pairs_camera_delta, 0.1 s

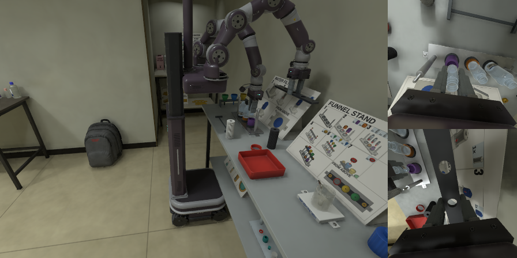R 534 -197 999, 0 89 46, 99 -7 14, 38. L 347 -116 1116, -1 88 47, -15 -46 87, 26. Base. Camera 533, 0 -89 -46

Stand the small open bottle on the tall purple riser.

R: position x=+0 y=-1 z=+0 rotation rx=+0.0 ry=+0.0 rz=+0.0 grip=-9 | L: position x=-2 y=+18 z=+5 rotation rx=-0.5 ry=+0.1 rz=-0.2 grip=-10 | base forward=+0 left=+0 turn_left=+0.0
